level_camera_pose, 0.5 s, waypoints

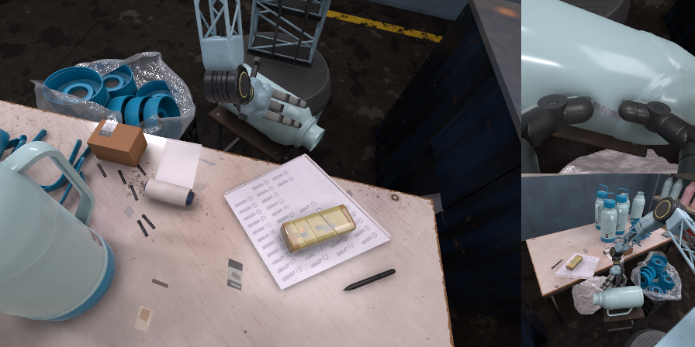R 90 650 643, 40 74 55, 89 -17 -43, 23, tips 0 -26 158, 30 124 158, 0 20 160, -30 124 157. Camera 1237, 10 85 51, 99 -12 0
R522662411540574555589483457023t500500500i500500500m500500500r500500500

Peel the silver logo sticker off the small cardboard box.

R522662410540574554589483457020t500503500i500501499
